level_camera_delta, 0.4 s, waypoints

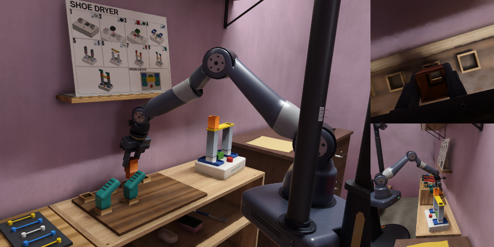R -198 402 1121, -26 94 24, 68 0 73, 36. Base. Camera 1227, 1 20 98, 100 -5 0

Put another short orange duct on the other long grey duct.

R623451544499498499491
